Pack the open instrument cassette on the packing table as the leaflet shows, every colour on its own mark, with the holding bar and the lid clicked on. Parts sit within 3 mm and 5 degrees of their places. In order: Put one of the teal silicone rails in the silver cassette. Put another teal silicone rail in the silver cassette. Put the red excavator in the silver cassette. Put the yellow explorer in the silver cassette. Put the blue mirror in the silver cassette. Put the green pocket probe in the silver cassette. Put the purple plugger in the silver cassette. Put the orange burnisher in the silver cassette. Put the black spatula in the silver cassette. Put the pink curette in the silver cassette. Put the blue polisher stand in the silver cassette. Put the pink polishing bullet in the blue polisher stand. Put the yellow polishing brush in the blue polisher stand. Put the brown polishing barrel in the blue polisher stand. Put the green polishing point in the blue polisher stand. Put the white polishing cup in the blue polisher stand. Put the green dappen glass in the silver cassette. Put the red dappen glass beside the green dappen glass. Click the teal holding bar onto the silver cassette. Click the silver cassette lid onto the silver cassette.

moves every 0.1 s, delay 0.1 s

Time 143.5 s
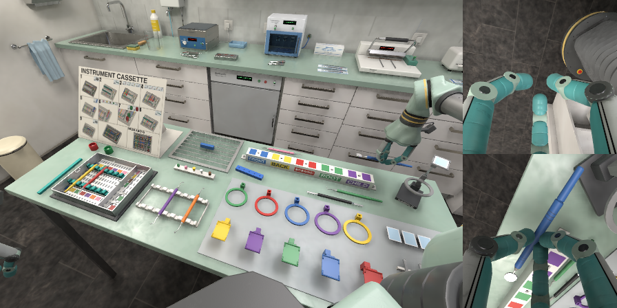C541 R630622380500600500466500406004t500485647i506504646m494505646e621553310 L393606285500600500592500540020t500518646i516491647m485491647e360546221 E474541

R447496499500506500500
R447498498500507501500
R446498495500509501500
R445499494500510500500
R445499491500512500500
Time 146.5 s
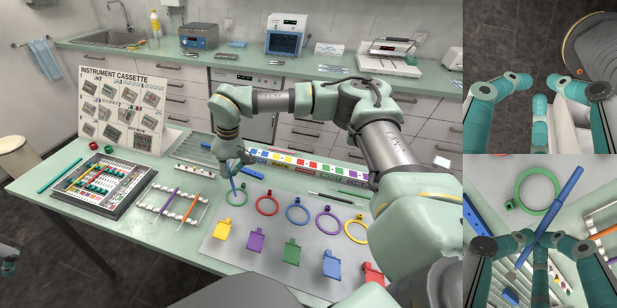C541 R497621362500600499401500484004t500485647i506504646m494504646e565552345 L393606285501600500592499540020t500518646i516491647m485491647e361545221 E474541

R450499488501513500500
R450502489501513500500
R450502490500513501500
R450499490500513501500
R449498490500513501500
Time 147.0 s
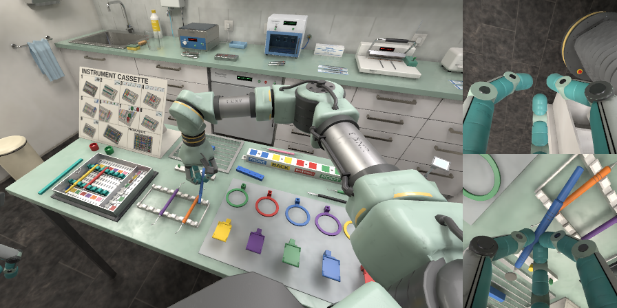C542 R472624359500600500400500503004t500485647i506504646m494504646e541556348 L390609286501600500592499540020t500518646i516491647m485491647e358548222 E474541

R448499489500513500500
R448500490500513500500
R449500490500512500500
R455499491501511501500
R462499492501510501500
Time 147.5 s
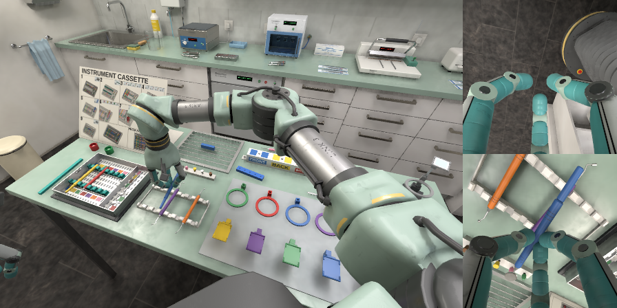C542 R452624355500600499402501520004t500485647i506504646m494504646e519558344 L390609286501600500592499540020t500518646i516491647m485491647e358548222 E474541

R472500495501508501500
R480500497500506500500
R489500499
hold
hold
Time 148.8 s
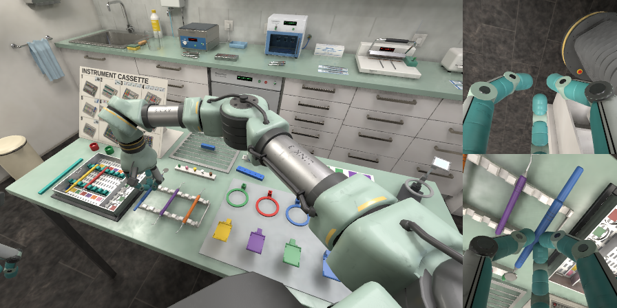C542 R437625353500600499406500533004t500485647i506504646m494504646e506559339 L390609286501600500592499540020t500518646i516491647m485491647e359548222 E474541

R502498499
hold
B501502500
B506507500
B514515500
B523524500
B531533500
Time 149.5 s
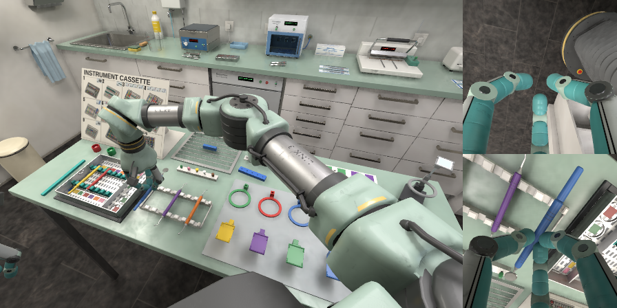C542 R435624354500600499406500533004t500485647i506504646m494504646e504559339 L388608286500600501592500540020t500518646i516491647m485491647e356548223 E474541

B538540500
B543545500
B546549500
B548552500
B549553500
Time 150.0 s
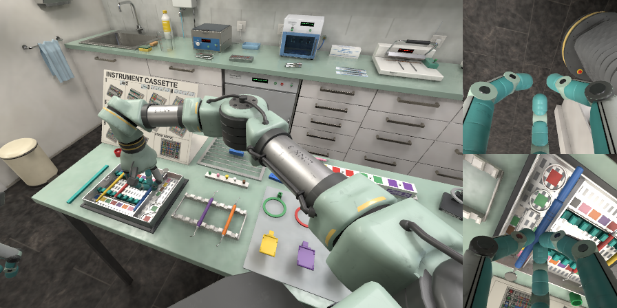C541 R441618352500600499406501533004t500485647i506504646m494504646e510552336 L394602285501600500592499540020t500518646i516491647m485491647e362540221 E474541

B548552500
B546549500
B542545500
B538540500
B531533500
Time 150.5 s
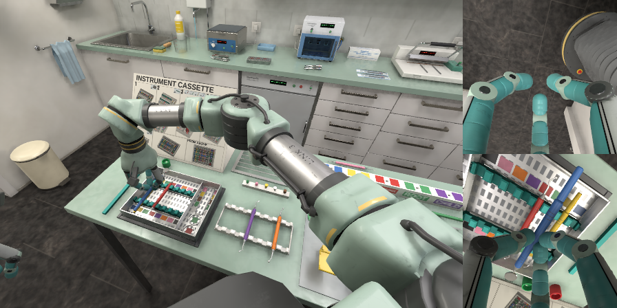C542 R435626352501600499406501533004t500485647i506504646m494504646e507560337 L388610285501600500592499540020t500518646i516491647m485491647e359549221 E474541

B523525500
B515516500
hold
hold
hold
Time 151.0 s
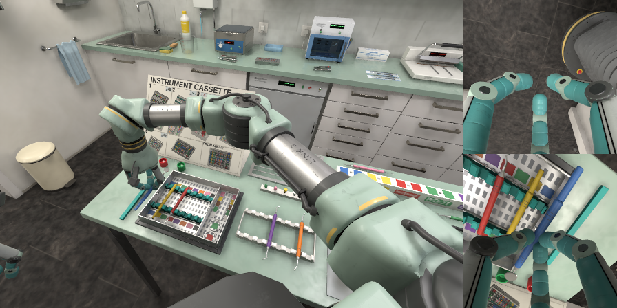C542 R440625351501600499405501530004t500485647i506504646m494504646e511560339 L395610282501600500591499543020t500518646i516491647m485491647e365548218 E474541

hold
hold
hold
hold
hold
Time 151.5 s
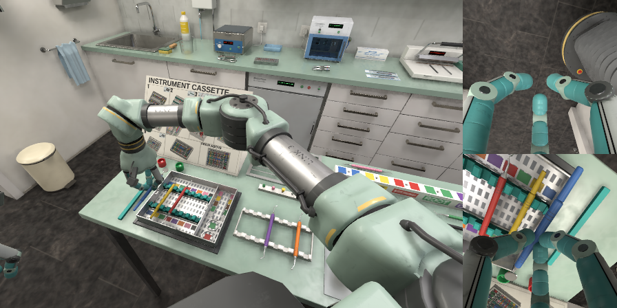C541 R438624355500600499406501534004t500485647i506504646m494504646e507559339 L391609287501600500592499539020t500518646i516491647m485491647e359547224 E474541

hold
hold
hold
hold
hold
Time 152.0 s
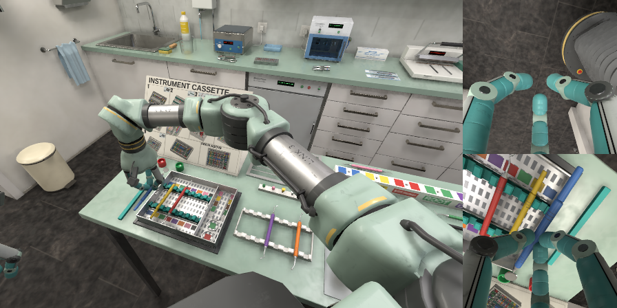C541 R439624355500600499406500534004t500485647i506504646m494504646e507559339 L391608287501600500592499539020t500518646i516491647m485491647e359547224 E474541

E508504
E528514
E550525
E561531
E550525
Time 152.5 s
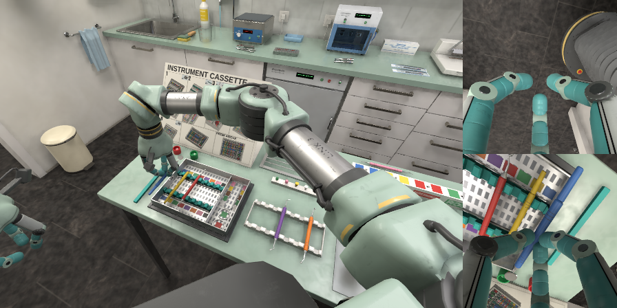C544 R452620358500600499408500540004t500485647i506504646m494504646e520555339 L401605294501600500594499533020t500518646i516491647m485491647e364543233 E481545

hold
hold
hold
hold
hold
hold
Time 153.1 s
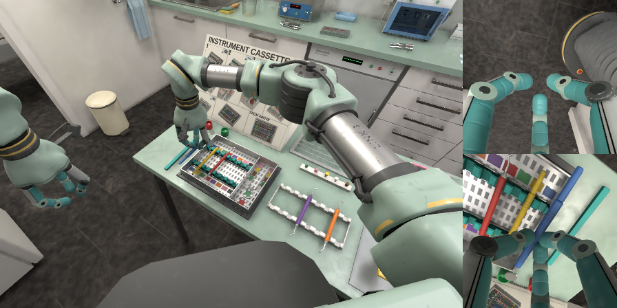C549 R472621365500600499417501555004t500485647i506504646m494504646e536556333 L410606311501600500599499516020t500518646i516491647m485491647e364544257 E489549

R503499500
R504500502
R505502503
R506505504
R506507505
R507508506501501500500
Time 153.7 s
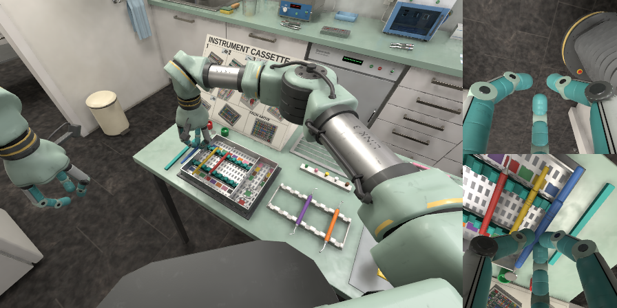C549 R474623366500600499417501555004t500485647i506504646m494504646e536556334 L410606311501600500599499516020t500518646i516491647m485491647e364544258 E489549

R506509505
R505509504
R504509502
R503508500
R502506498
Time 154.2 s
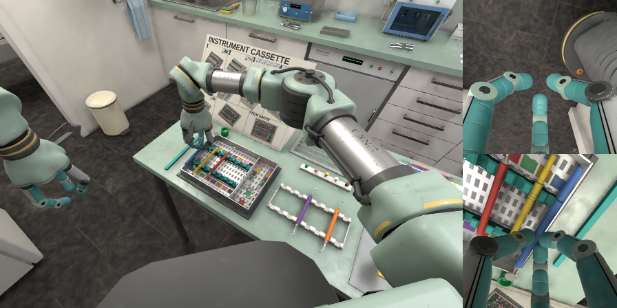C549 R475626368500600500417500556004t500485647i506504646m494504646e536559333 L410606311501600500599499516020t500518646i516491647m485491647e364544258 E489549

R501504498
hold
R501500499
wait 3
R502499498
R503499498
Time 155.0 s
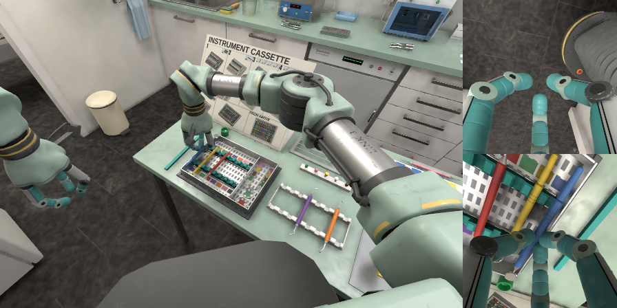C549 R475629368500600500417500556004t500485647i506504646m494504646e536561333 L410606311501600500599499516020t500518646i516491647m485491647e364544258 E489549

R503500498500501501500
R503501498
R502502499
R502502499
R501501499
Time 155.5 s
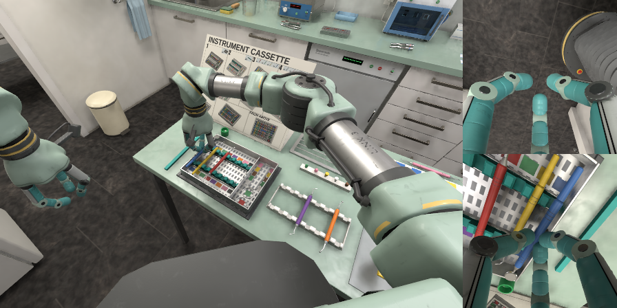C549 R476630368499600500418500557004t500485647i506504646m494504646e537561333 L410606311501600500599499516020t500518646i516491647m485491647e364544258 E489549

R501501498
R501502498
R502502498
hold
R502498499
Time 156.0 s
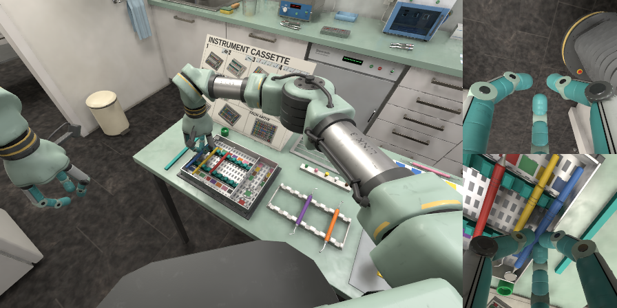C549 R476631368499600500418499557004t500485647i506504646m494504646e537562333 L410606311501600500599499516020t500518646i516491647m485491647e364544258 E489549

hold
hold
Rm506498497
hold
R501499498
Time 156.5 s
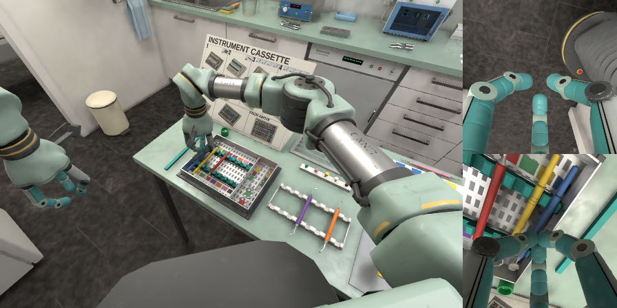C549 R476630368499600500418500557000t500489645i506502646m494502646e537562333 L410606311501600500599499516020t500518646i516491647m485491647e364544257 E489549

hold
Rt500499502i498501501m501501501
Rt500501502i497500501m503500501
Rt500502501i497500500
R502497498t500500501i504503499m497503499
R503491498t500499500
R504483498500500499500t500500499i503503499
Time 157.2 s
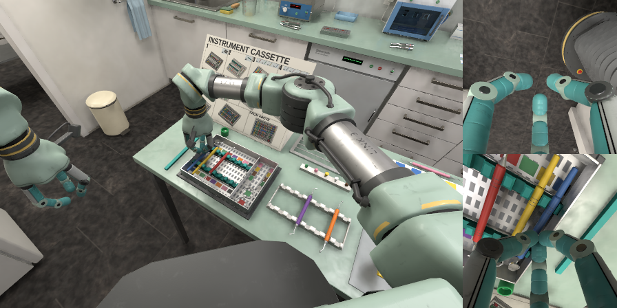C549 R476630368499600500418500557002t500489647i508503647m492504647e537562333 L410606311501600500599499516020t500518646i516491647m485491647e364544258 E489549

R507470497t500492499i508506500m492505500
R511462494500499499500t500497500i503502501m497502501
R526463488500501500500t500493500i506504500m493504500
R542472482500504500500m496503500
R556484477500507500500
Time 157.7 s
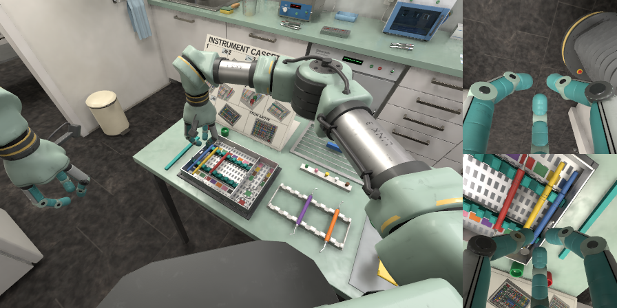C549 R481618366500600500418500557018t500482646i515508646m485508646e542554334 L410606311501600500599499516020t500518646i516491647m485491647e364544257 E489549

R562492475499508500500i502501500
R563496475499508500500e564509495 Le501500502
R563496476499507500500e564519490
R563495475499507500500e562526486
R563495474499507499500e559526482
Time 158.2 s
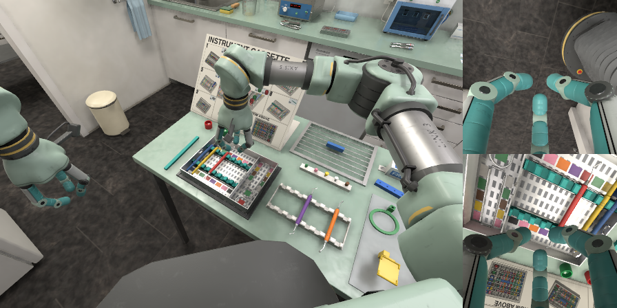C549 R504614357500600500425500566023t500480646i517510646m483510646e570553333 L411604312501600500599499515020t500518646i516491647m485491647e363543259 E489549

R563496474500508499500e558522478
R563497475500508499500
R563498476500507500500e555511472
R562497477499507500500
R561497477499507500500
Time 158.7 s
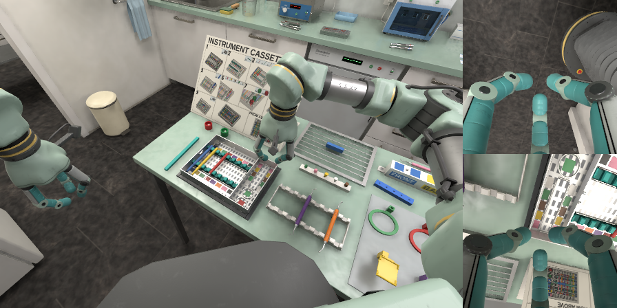C549 R532614346500600500432500573023t500480646i517510646m483510646e596563324 L410606311501600500599499516020t500518646i516491647m485491647e363544258 E489549

R560498477500507500500
R560499477500507499500
R561500476500507499500
R560497476499508499500
R559495476500508500500
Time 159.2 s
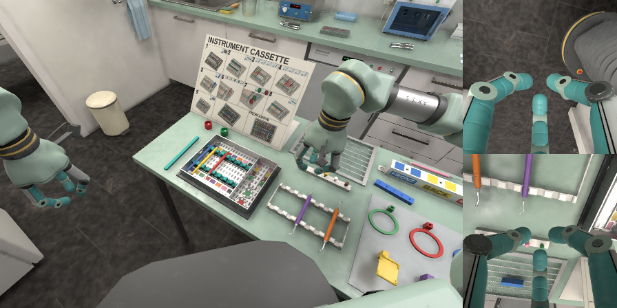C549 R558614337500600500440500580023t500480646i517510646m483510646e618563308 L410605311501600500599499516020t500518646i516491647m485491647e363544258 E489549

R559495476500508500500
R559497476500508500500
R561498476500510500500
R561499477500513500500
R562499476500516500500
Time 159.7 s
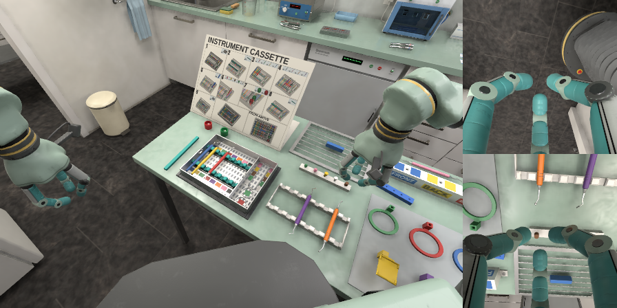C549 R583613327500600500451500587023t500480646i517510646m483510646e635558284 L410605311501600500599499516020t500518646i516491647m485491647e363544258 E489549

R562500476500517499500
R562500477500517499500
R561500479500517499500
R562499480500517500500
R563499479500517500500e503486458
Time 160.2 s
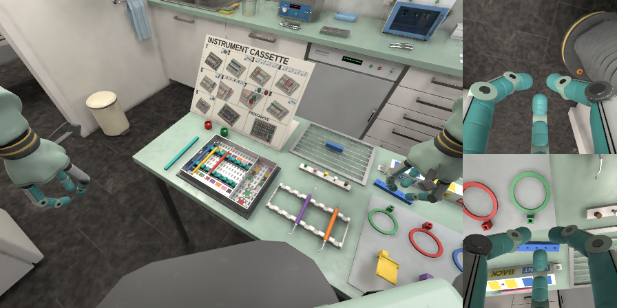C549 R609613319500600500474500596023t500480646i517510646m483510646e643549259 L410605311501600500599499516020t500518646i516491647m485491647e363544258 E489549

R564500480500517500500
R564501481500517500500
R562502482500517500500
R560501481500517499500
R559501480500517499500e499497482
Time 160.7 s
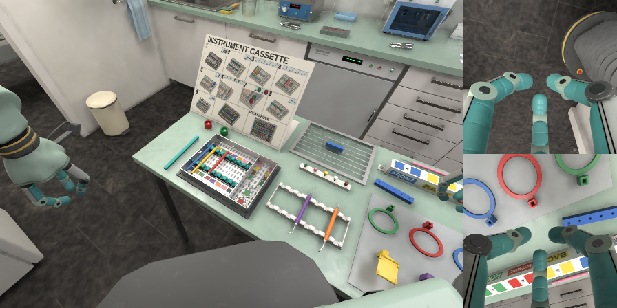C549 R637613309499600500500500600023t500480646i517510646m483510646e643542241 L410604313501600500599499515020t500518646i516491647m485491647e363543260 E489549

R560499479500516499500
R561499478500517500500
R562498478500517499500
R562498477500517499500
R563498477500517499500
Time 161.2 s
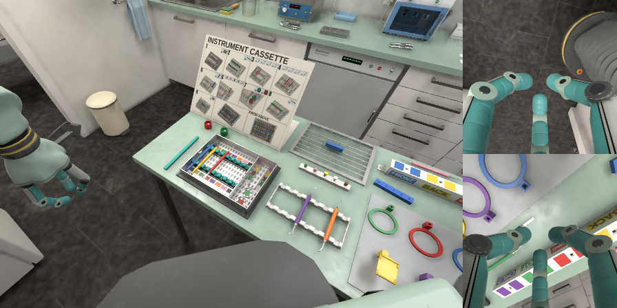C549 R662614303500600500523501597023t500480646i517510646m483510646e643541237 L410605312501600500599499516020t500518646i516491647m485491647e363544259 E489549

R562498478501516499500e501506506
R561499479501517499500
R560501481500518499500
R558505482500518499500
R548513484500514499500
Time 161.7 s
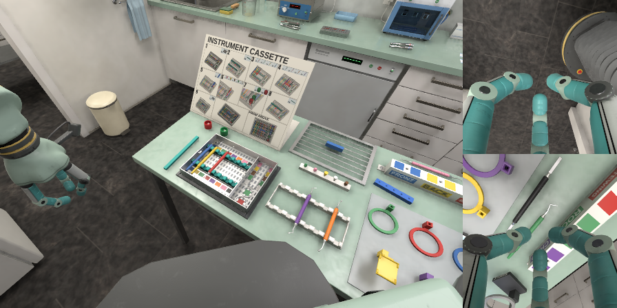C549 R686614293500600500546500589023t500480646i517510646m483510646e643542238 L410604313501600500599499515020t500518646i516491647m485491647e362543261 E489549

R535521486500509499500
R519524490
R508522493
R502514496
hold
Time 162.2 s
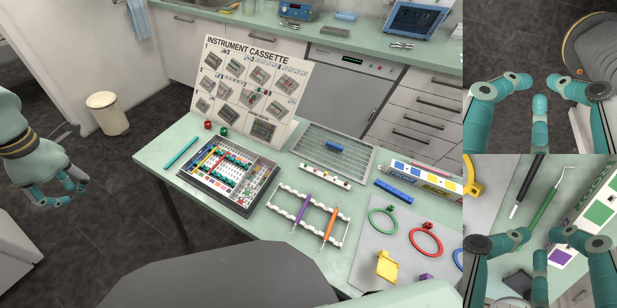C549 R700621286500600500556500583023t500480646i517510646m483510646e644547246 L410602308500600500599499516020t500518646i516491647m485491647e362541255 E489549

R499500499
hold
hold
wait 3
R497498499
hold
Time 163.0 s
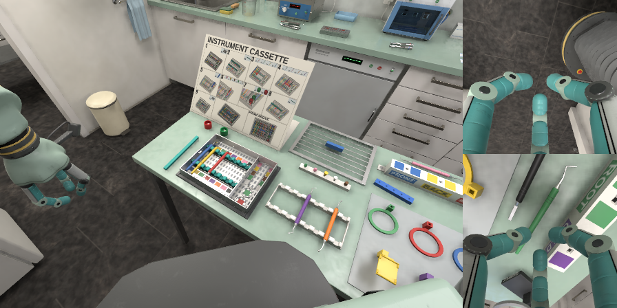C549 R701624287500600500557500582023t500480646i517510646m483510646e643549249 L410604313500600500599500515020t500518646i516491647m485491647e362543260 E489549

R497498498
hold
hold
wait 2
R500499499
R500500499
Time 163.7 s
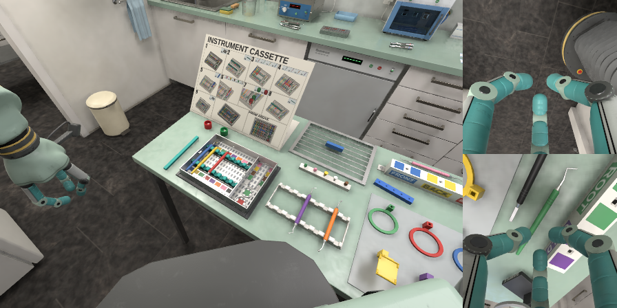C549 R700624287500600500557500582023t500480646i517510646m483510646e643549248 L410604313500600500599499515020t500518646i516491647m485491647e362543260 E489549

R500502500
R500503500
R500504500
R500505500
R500506500
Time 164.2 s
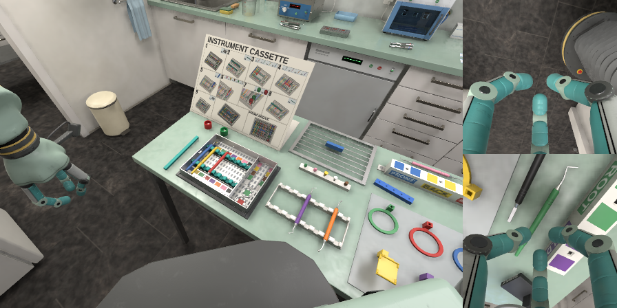C549 R700625287500600500557500582023t500480646i517510646m483510646e643549249 L410604313500600500599499515020t500518646i516491647m485491647e362543260 E489549

R500506499
R500506499
R499506498
R499506499
R499506499
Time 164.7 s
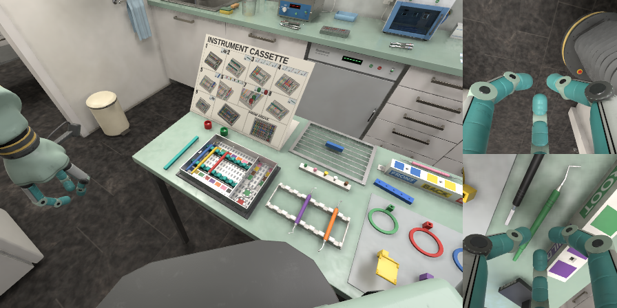C549 R701629287500600500557500582023t500480646i517510646m483510646e643551251 L410604313500600500599499515020t500518646i516491647m485491647e362543260 E489549

R499506499
R499506499
R500506498
R500505499
R499505498
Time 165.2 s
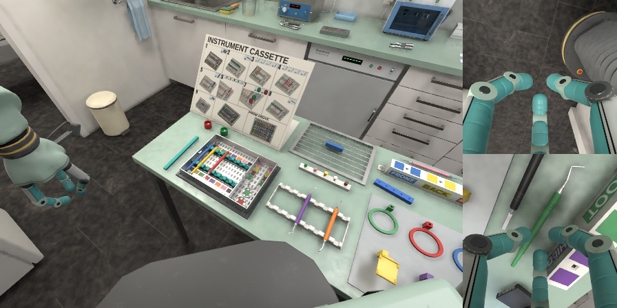C549 R701632287500600500557500582023t500480646i517510646m483510646e643552252 L410604313501600500599499515020t500518646i516491647m485491647e362543260 E489549

R498505499
R498506498
R498506499
R499506499
R499506500
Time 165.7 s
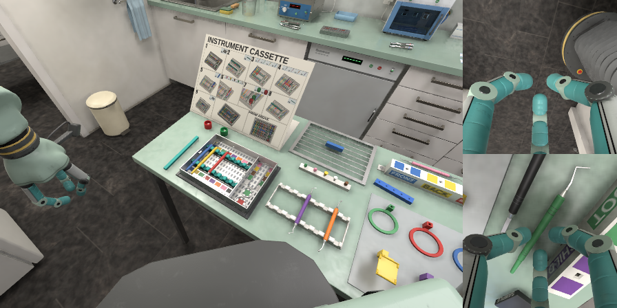C549 R701635287500600500557500582023t500480646i517510646m483510646e643553253 L410604313501600500599499515020t500518646i516491647m485491647e362543260 E489549

R499506499
R499505499
R499504498
R499503498
R499498499
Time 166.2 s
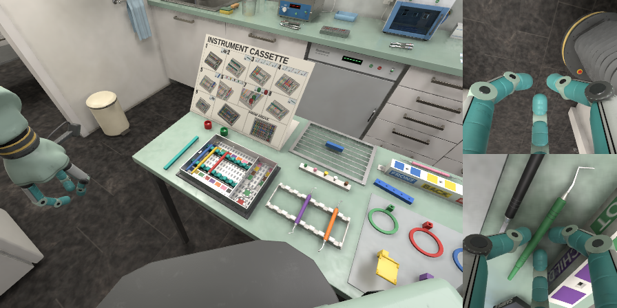C549 R701638287500600500557500582023t500480646i517510646m483510646e643554255 L410604313501600500599499515020t500518646i516491647m485491647e362543260 E489549

R499498499t500500501
Rm499500501
Rm499500500
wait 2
Rt500503500i499499500m502499500
Rt500505500i496498500m504498500
Rt500506499
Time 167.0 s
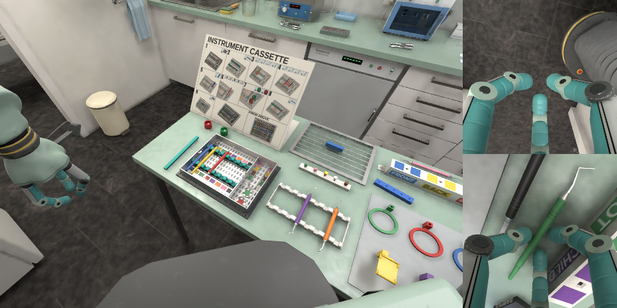C549 R701638287500600500557500582023t500481647i517510646m482510646e643554255 L410604313501600500599499515020t500518646i516491647m485491647e362543260 E489549

Rt500505500i496498500m504498500
Rt500505500i496498500m504497500
Rt500499500i496497500m504497500
R499500499i496497500m505497500
Ri495496499m505496499
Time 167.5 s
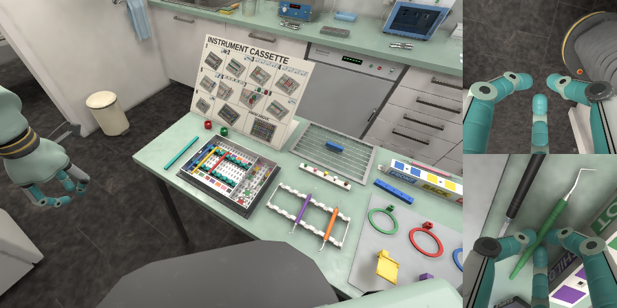C549 R700638290500600500556500583013t500486647i512508647m487508647e643555257 L410605312501600500599499516020t500518646i516491647m485491647e363544258 E489549

Ri495497500m505496500
R499499499i495497500m505497500
Ri495497500m505497500
Rt500503499i497498498m503498498
Rt500507497i494496495m506496495
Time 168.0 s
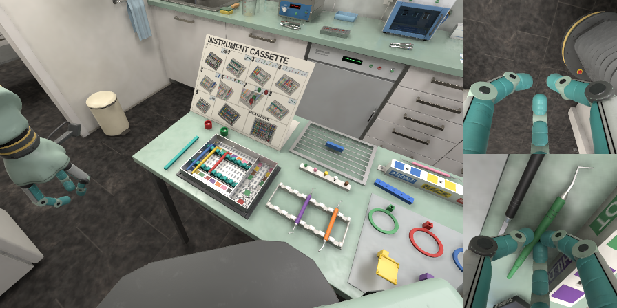C549 R701638290501600500556500583007t500483647i508505648m492505648e643555257 L410605312501600500599499516020t500518646i516491647m485491647e363544258 E489549

Ri493495495m507495495
Rt500507497m507495496
Rt500507497
R499499499
hold
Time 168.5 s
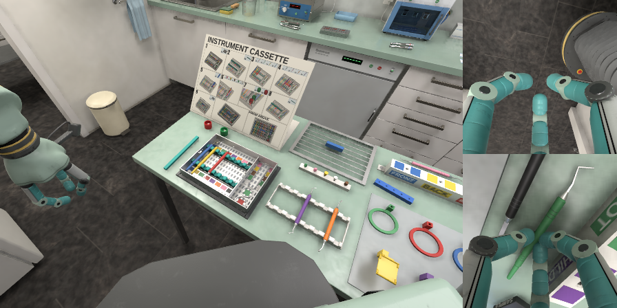C549 R701638287500600500557500582004t500484647i506504646m494504647e643554255 L410604313500600500599499515020t500518646i516491647m485491647e362543261 E489549

hold
R499496498
R499491498
R499485498
R499480497
R498475497
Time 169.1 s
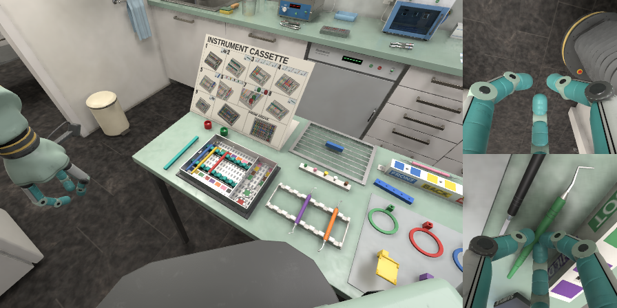C549 R700633286500600500556500583004t500484647i506504646m494504647e643551251 L410602308500600500599500516020t500518646i516491647m485491647e363541255 E489549

R497472498501499501500
R496472498501497501500
R494475499500493501500
R493479499500487500500
R492483500500482500500
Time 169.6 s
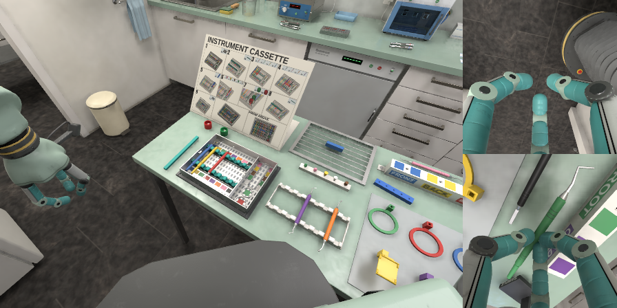C549 R700626287500600500555500584004t500484647i506504646m494504647e643549248 L410604313500600500599499515020t500518646i516491647m485491647e362543260 E489549

R492484500500480500500
R492485501500480500500
R492486501500482500500
R493487501500484500500
R493490500500487500500
